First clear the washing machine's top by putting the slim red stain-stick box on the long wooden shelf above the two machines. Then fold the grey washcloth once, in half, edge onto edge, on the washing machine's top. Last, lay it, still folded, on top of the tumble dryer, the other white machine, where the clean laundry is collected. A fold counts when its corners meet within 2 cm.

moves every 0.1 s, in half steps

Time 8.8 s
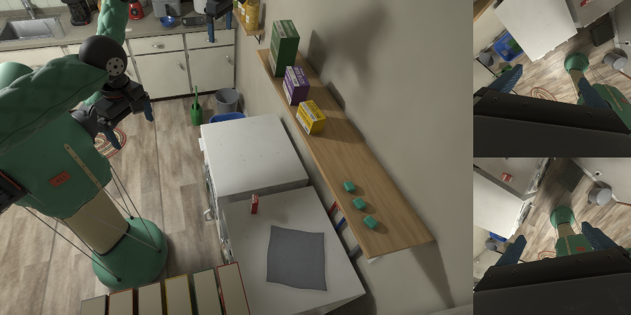C552 R435629370500600500449500414110e346598282 L487628502500600500449500414110e377607556

R497498498 L497498498
L497510498
L495532497499498497500
L495556497499496495500
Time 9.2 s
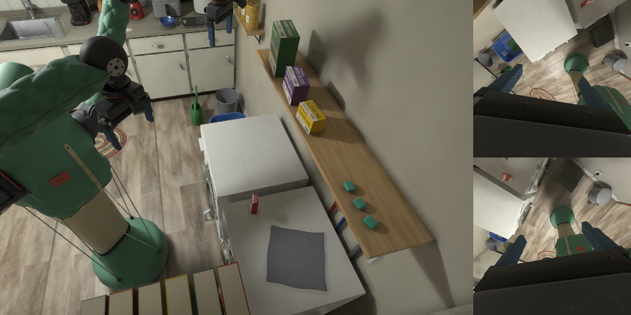C552 R435629370500600500449500414110e346598282 L487633501501600500450500413110e377609557

L495576497499496495500e507528523
L497590498499494495500e506530525
L496598495499494495500e508534526
L497600493500494493500e510538527
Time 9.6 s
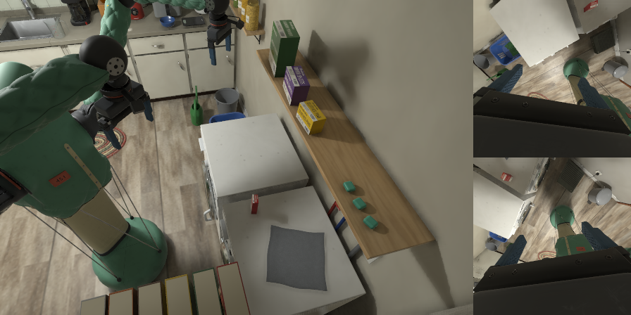C552 R435629370500600500449500414110e346598282 L487654501505600499454501411110e375616563

L497602493498494492500e511536525
L497604493497494493500e511536525
L496604495497494493500e513534522
L496600495500494493500e513530517
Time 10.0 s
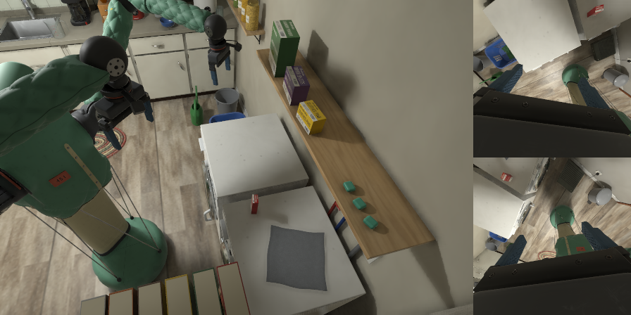C552 R435629370500600500449500414110e346598282 L488677500510599498458502409110e375623569

L496602495500494493500e517528515
L496604495498494492500e518526513
L498600496497496493500e520522510
L496602495499494495500
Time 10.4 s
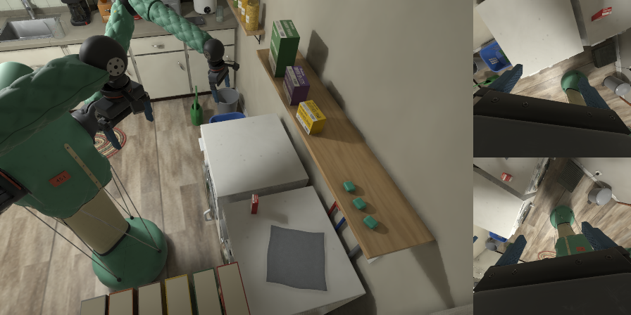C552 R435629370500600500449500414110e346598282 L488701499515599497462503408110e375628572

L497604493500494493500
L498602492498494492500
L500602488498494492500
L502600478498494492500
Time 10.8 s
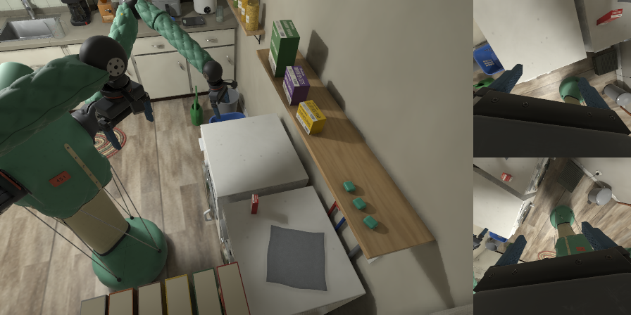C552 R435629370500600500449500414110e346598282 L488724497521598497467504406110e380632573

L504596465498494492500
L510588452497492489500
L515580439498488487500
L518568427497488486500
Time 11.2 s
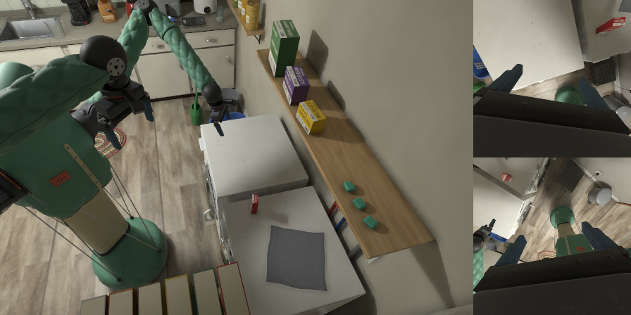C552 R435629370500600500449500414110e346598282 L492743486528596497474505404110e394638572

L520558416497488486500
L521546415496490488500
L523538416496490488500
L520530423497492489500
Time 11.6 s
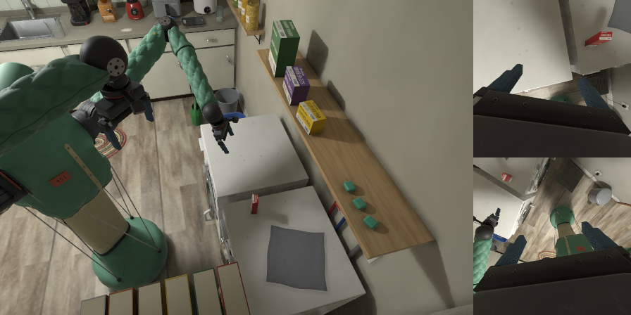C552 R435629370500600500449500414110e346598282 L497754467537593497482504402110e414658572

L513520440498494492500
L509514454500494493500
L509514458500494493500e547618491
L507514460499496495500e540638491
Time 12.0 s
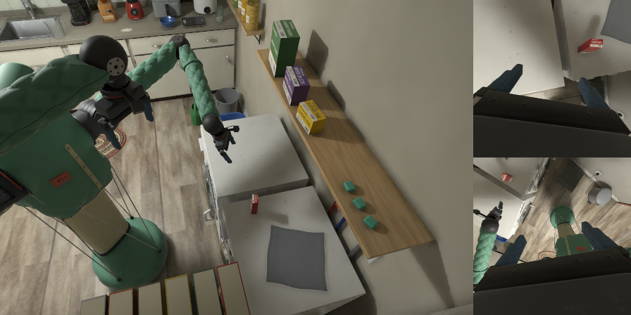C552 R435629370500600500449500414110e346598282 L500758457541591498487504401110e426681571

L507514460499496495500e534678490
L509512461497496493500e527690479
L509516461499496495500e528664468
L509516461499494495500e529634459
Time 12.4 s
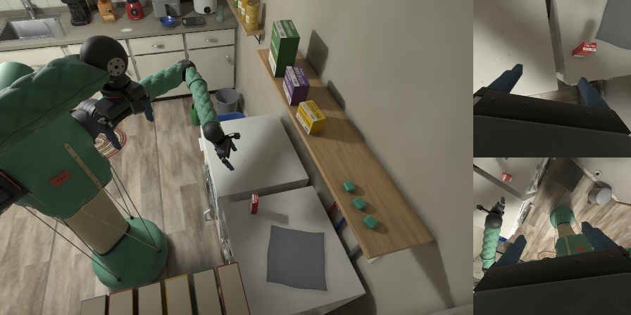C552 R435629370500600500449500414110e346598282 L503762449544590498490503401110e431713568

L511512455500496493500e532612454
L512520442498494492500e535624437
L516526426497492489500
L523534416497488486500
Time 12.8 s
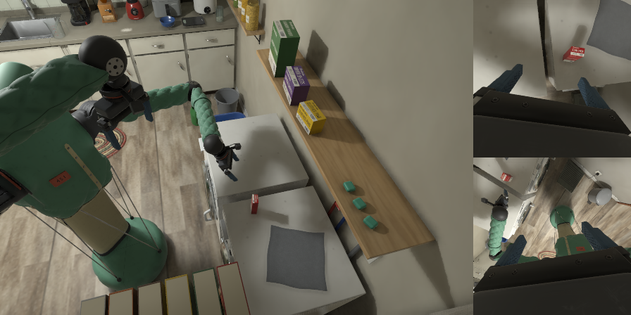C552 R435629370500600500449500414110e346598282 L507767436550587499495502400110e439738555

L529538413496486484500
L536550417498488485500
L540560429499492490500
L541564450
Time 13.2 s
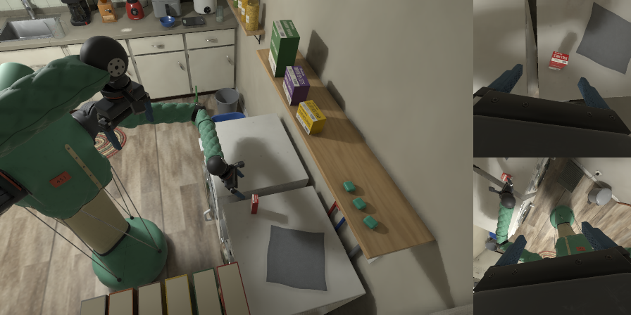C552 R435629370500600500449500414110e346598282 L516779419557582502503500400110e445760536

L540558473
L532546489499500497500
L523534497
L512520500
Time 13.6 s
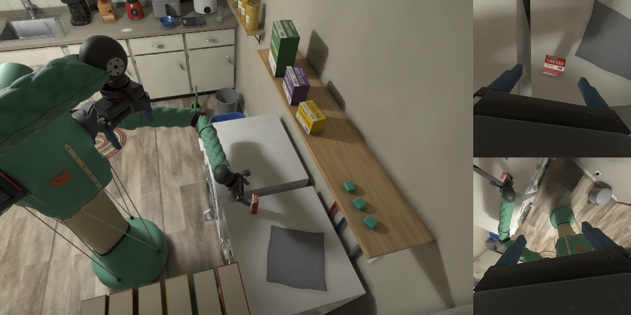C552 R435629370500600500449500414110e346598283 L522789416557582502504500400110e446766531

hold
hold
hold
hold
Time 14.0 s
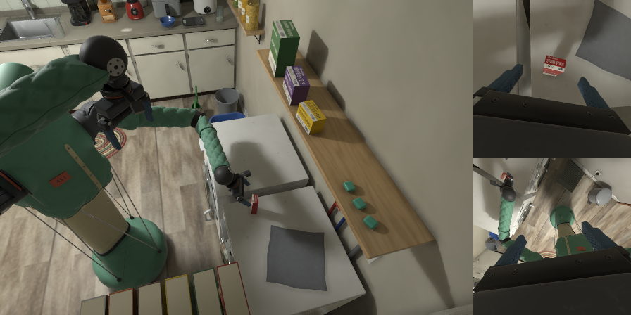C552 R435629370500600500449500414110e346598282 L523790416557582502503500400110e445766530

hold
L495494501
hold
hold
hold
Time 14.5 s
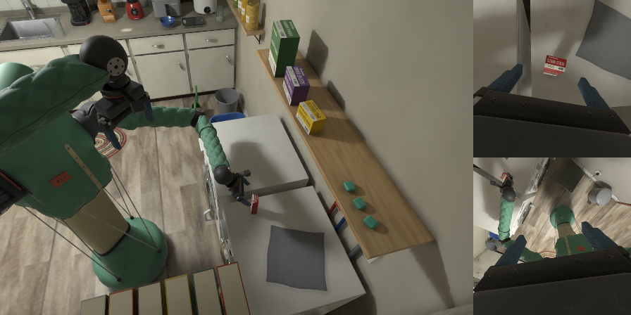C552 R435629370500600500449500414110e346598282 L523790417557582502504500400110e445766531

L508512498
L523530497500500500493e503510488
L534548497e503514483
L540556499500502500490
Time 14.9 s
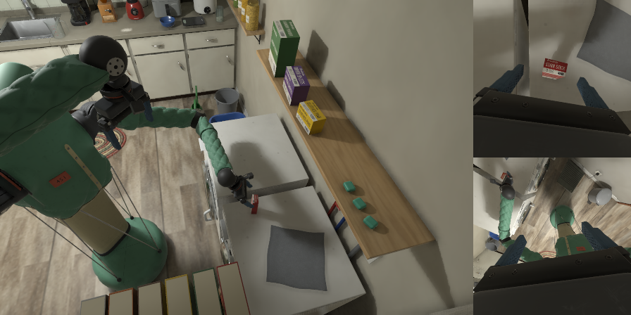C552 R435629370500600500449500414110e346598282 L527796416557582502504500400103e445767529

L537556497
L532546498
L522530499
L513518498
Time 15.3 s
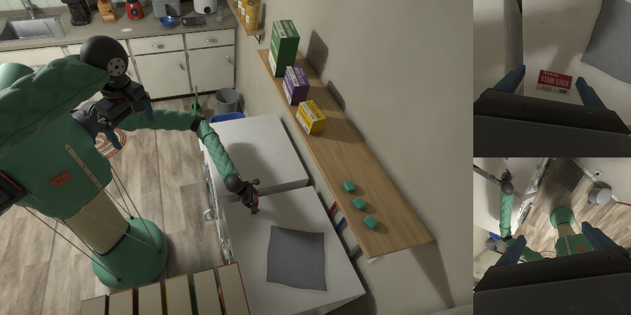C552 R435629370500600500449500414110e346598282 L535807416557582502503500400100e445771526

L504506500
hold
L498496499
L498496499500500500460
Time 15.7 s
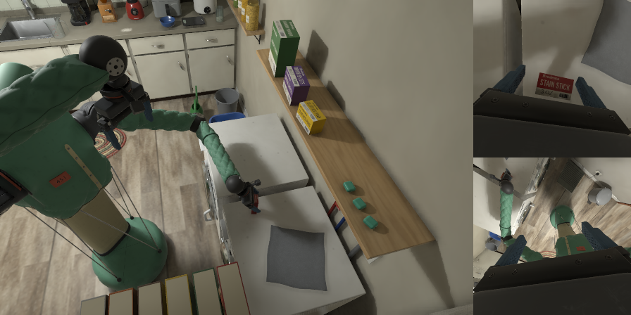C552 R435629370500600500449500414110e346598282 L536808416557582502503500400100e445771526

L498496499500500500460
L497496501500500500460
L496496500500500500460
L496496500500500500460
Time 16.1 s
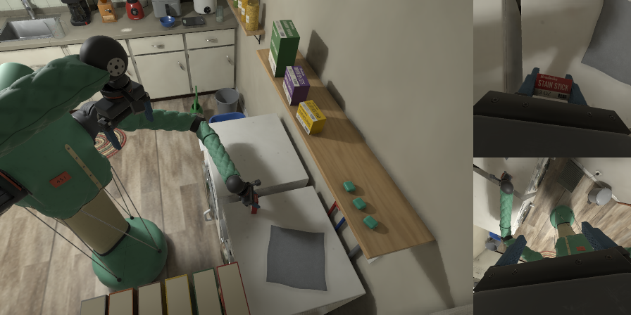C552 R435629370500600500449500414110e346598282 L536808416557582502503500400049e445771526

L497496498500500500490
L498496499500500500490
L498496499498500499490
hold
hold
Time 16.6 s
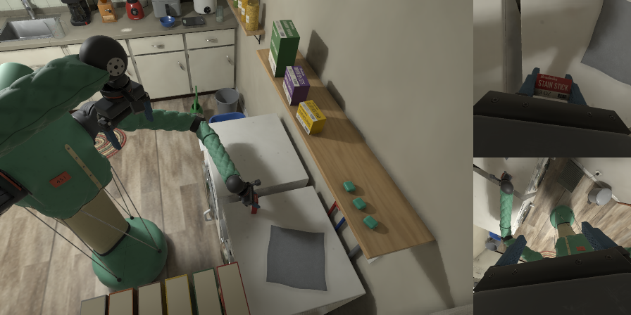C552 R435629370500600500449500414110e346598282 L536808416557582501503500400049e445772526

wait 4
L497496498
hold
hold
hold
L496474495
R499498497 L494450494
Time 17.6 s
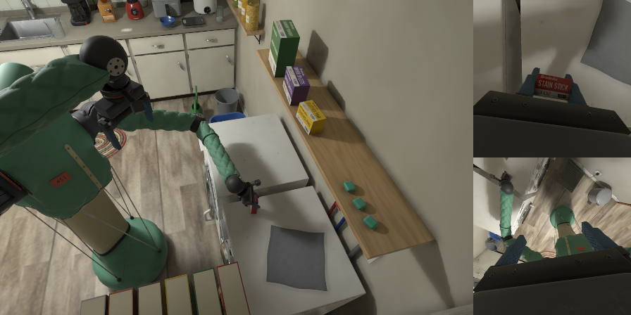C552 R435629370500600500449500414110e346598282 L536807415557582501502500400049e445771526

R515498490500504500500 L492426493
R536498482500506500500 L492412490e525478485
R560496473500508500500 L493400489e532474482
R577498465500512500500e551516524 L496394488
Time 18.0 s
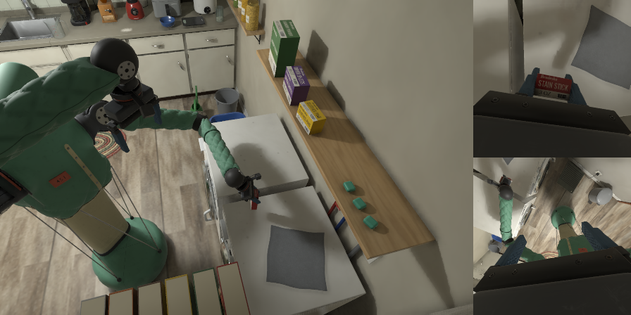C552 R443629367499600500446500416110e350599284 L535789413557582501503499400049e449766525

R589500460501514498500e556518527 L496392488502498501500
R591498461499514497500e563520531 L497392489500494500500
R591498457498514499500e568524534 L497392489501492498500
R592496459498514499500e571526540 L496390491501492498500
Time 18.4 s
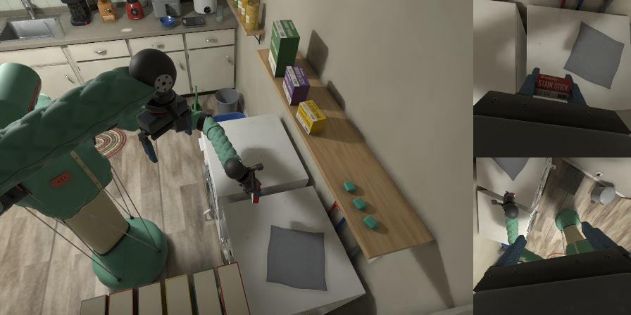C552 R464629358499600500437500422110e360602289 L535767411557582503506500400049e456761520

R596498457499516497500e576530545 L497386489500494500500
R595500459499514497500e578534549 L500390488500494500500
R595508459499514497500e581538551 L500390488500494500500
R595516459499516497500e584544555 L499388490500494500500e542450460
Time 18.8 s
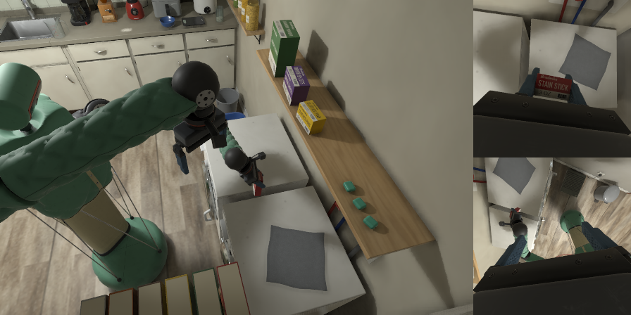C552 R486630350499600500429500429110e373607298 L535744409557582506510500401049e464754511

R591528461498516499500e586552554 L499390490500494500500e544434470
R584538464498516499496e585556553 L499392490500494500500e540442464
R575550468499516497500e579560547 L499394490500496500500e536450459
R564558471499516497491e572562543 L497400489501496498500e534430474
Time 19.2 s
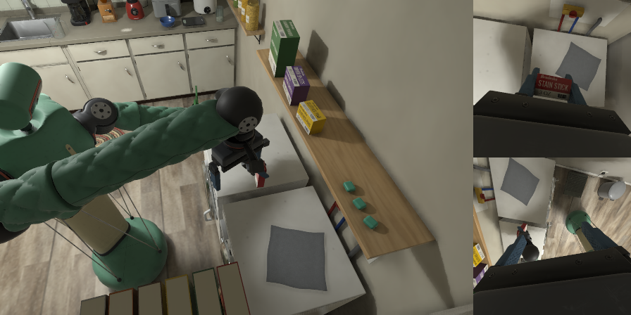C552 R505638342499600500421500439106e386615306 L536721407556582508515500401049e473741505

R554564476499516497500e566562537 L496404488501496498500e532402493
R546572481499518497500e563562531 L496400491498496499500e527388502
R537576485498518499495e557562525 L498404492497496501500e521392501
R533586487500516500500e556566519 L498398492500494500500e517390494
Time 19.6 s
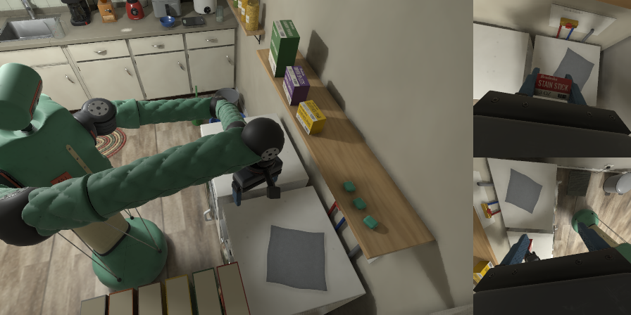C552 R517654338500600500414499449096e394624308 L536702405557582510518500402049e478718505

R529592490501514498495e552566515 L501398491500494500500e515392490
R525596489499514497500e547566512 L504398489500496500500e511398486
R524598491498516499495e546568513 L514396492500494500500e506398483
R523598493500516500500e547570514 L532402498500494500500e500398484
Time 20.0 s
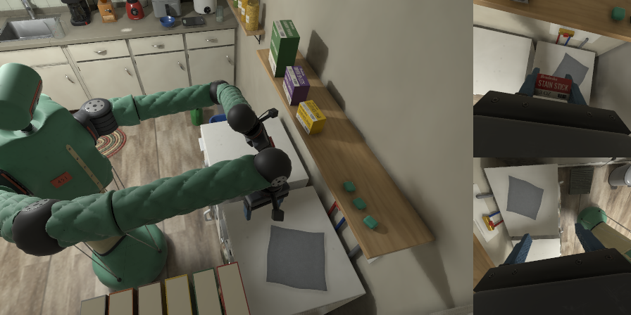C552 R524675336500600500409500459086e399633306 L539680403556582514523501403049e480693503

R522600494501514498496e547572514 L554416504498496499500e497402489
R522600494501514498500e547574519 L574440512498498499500e494422487
R523600493500514500495 L590466517e501460479
R526602492500516500500 L600490520e508490472
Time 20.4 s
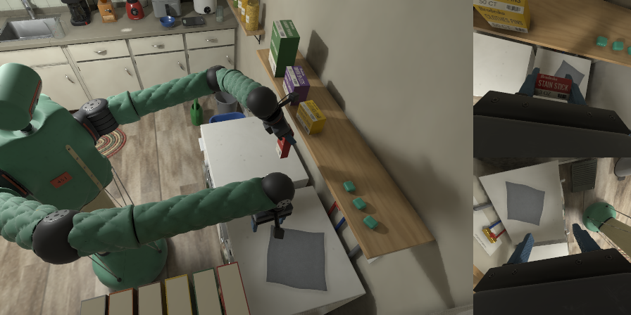C552 R530698334500600500405500470077e404643305 L554667406555582515525501403049e479676502

R526602492499516497496 L602508521e511508469
R524604491498516499500 L600518520e514514464
R521598492500514500495 L596518518e515514460
R521600492501514498500 L595520520e516510454
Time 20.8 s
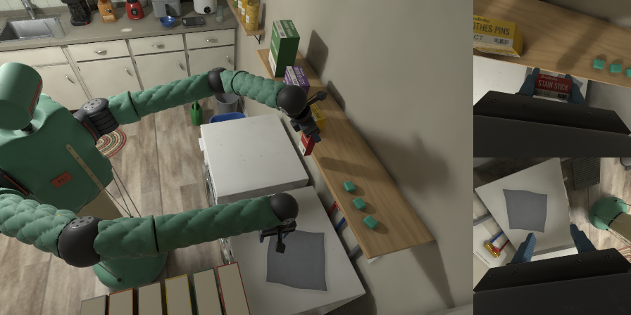C552 R537721333499600500402499481068e410656307 L577670410555582514525500403049e480676498

R520592491499514497497 L588518520e516508449
R516582493498512499500 L578514518e515508448
R512566496500510500500 L563512515
R507542497501508498500 L542508509
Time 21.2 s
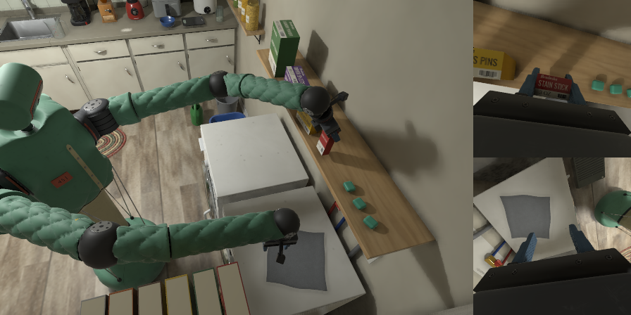C552 R542739332500600500400500490065e415667309 L595674415555582514525500403049e482676492

R502528497 L527506505
R497512498498502499500
hold
hold
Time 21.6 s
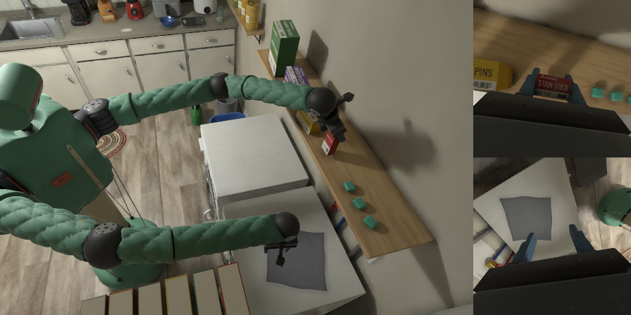C552 R542744332500600500400500493065e416670310 L599675416556582514525500403049e483677490

L496496500
L497498498
R497498498 L498504496
L497508498
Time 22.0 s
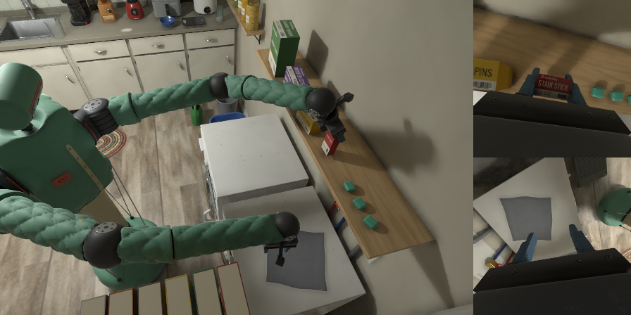C552 R542744331500600500400500493065e416670310 L599676415556582514525500403049e483677490

L496506500
L496504500
L494506499
L494506499
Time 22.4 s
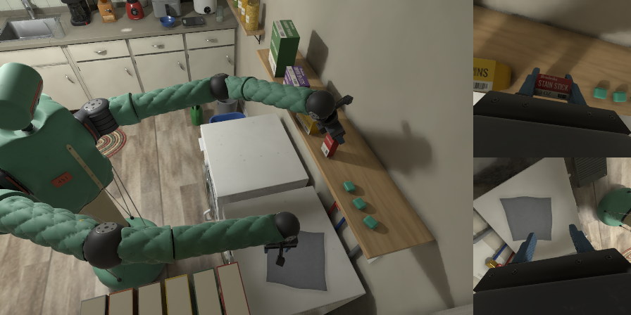C552 R543744331500600500400500493065e416670310 L599678415556582514525500403049e483678491

L494506499
R490494501 L496496500
hold
hold
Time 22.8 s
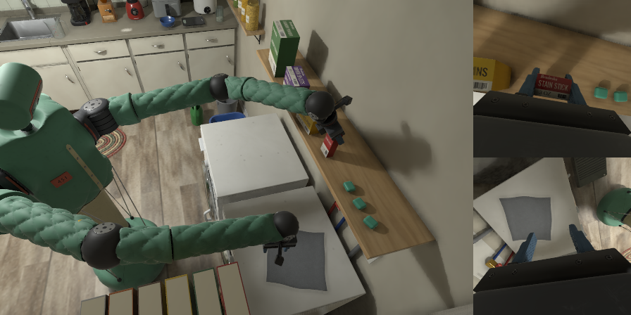C552 R542743332500600500400500492065e415669309 L599678416556582514525500403049e483679491

R497498498
hold
hold
L496496500500500500535
R494496499
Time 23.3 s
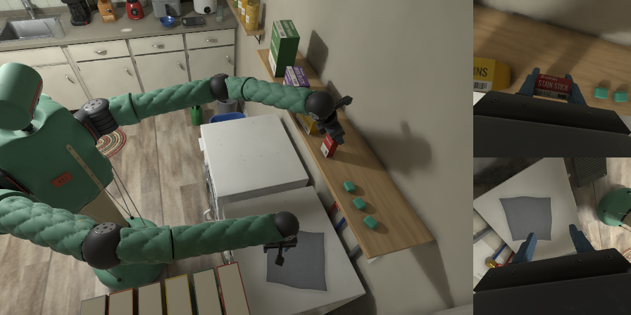C552 R542743332500600500400500493065e415669309 L599678416555582514525500403049e483679491

hold
hold
hold
hold
L492490498
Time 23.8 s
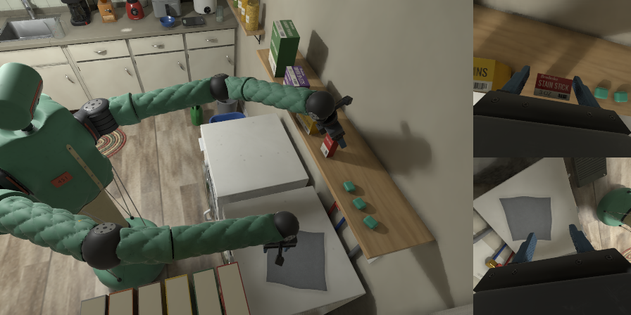C552 R542743332500600500400500493065e415669309 L599679416555582514525500403084e483679491

L481476493
L466458491
L444446488
L428448487
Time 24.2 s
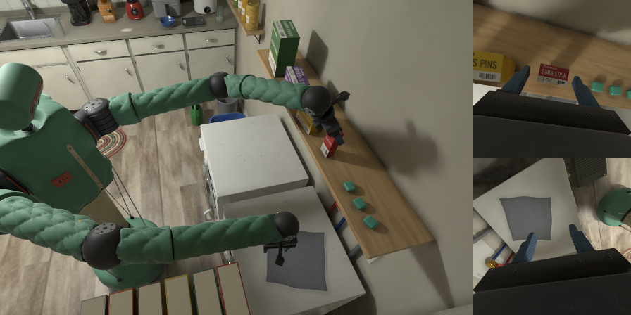C552 R542743332500600500400500493065e415669309 L593672414555582514525500403084e482676492

L408466487499500506500
L393484487497500512500e498502511
L389502487495498516500e498510515
L391512488495498516500e498516515
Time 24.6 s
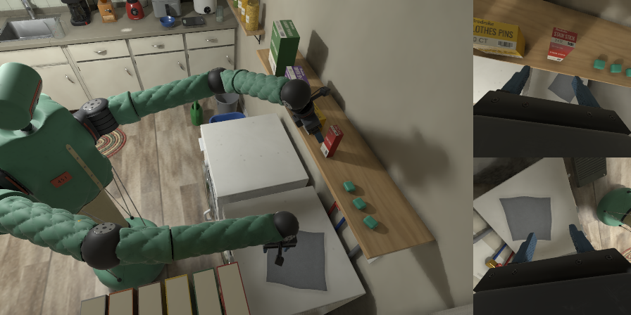C552 R542743332500600500400500493065e415669309 L572668412550586513525500403084e480676499

L396516487498500515500e494502517
L402514488499500513500e487482525
L417506490497500512500e487472522
L439504494497500510500e491476511
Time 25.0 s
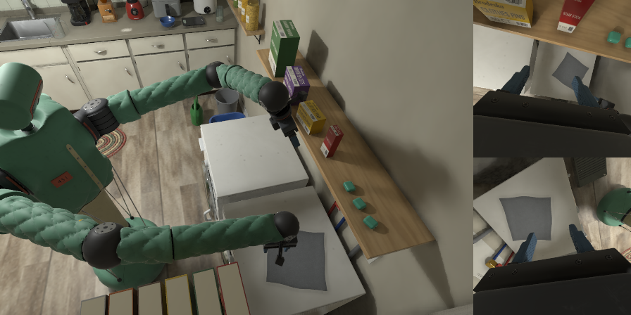C552 R542743332500600500400500493065e415669309 L552671410542590511525500403084e477673507

L465502496e498490499
hold
L497498498
hold
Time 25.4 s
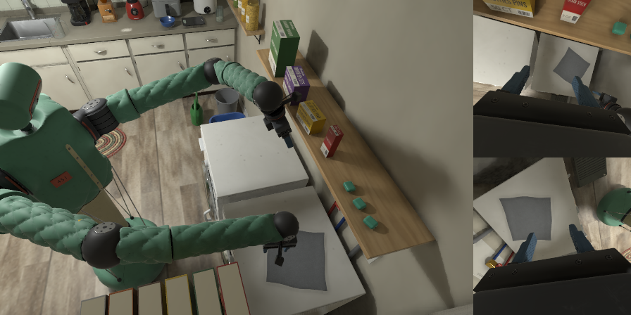C552 R542743332500600500400500493065e416670310 L549672409541591510525500403084e476671508

R494498499 L496498500
R494502499e518542532 L494502499e505512487
R494514499e519556535 L494512499e506524485
R494528499e519572535 L496528500e506538485
